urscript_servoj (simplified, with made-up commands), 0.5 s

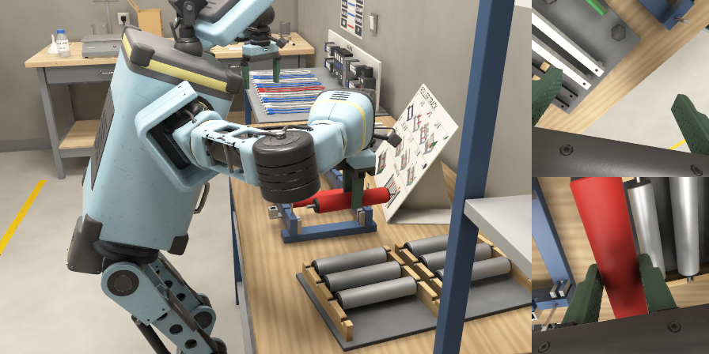R joints 142 78 -111 128 -81 92 51, 365 -359 166, 0 -1 -100, -2 -100 1, 35. L joints 124 69 -74 123 109 -110 -11, 370 328 265, 0 0 -100, -93 -36 0, 110. Torso joints 444. Base. Camera -108 -1299 682, 26 88 -41, 96 -29 -2
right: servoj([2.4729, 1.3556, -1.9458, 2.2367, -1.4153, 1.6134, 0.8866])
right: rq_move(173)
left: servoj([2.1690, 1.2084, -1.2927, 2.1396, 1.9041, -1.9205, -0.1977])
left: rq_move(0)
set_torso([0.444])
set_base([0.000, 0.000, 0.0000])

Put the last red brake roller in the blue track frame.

right: servoj([2.4464, 0.9732, -1.9258, 2.2605, -1.3320, 1.4480, 1.2652])
right: rq_move(194)
left: servoj([2.1746, 1.2091, -1.2896, 2.1396, 1.9086, -1.9240, -0.1962])
set_torso([0.442])
set_base([0.000, 0.000, -0.0001])
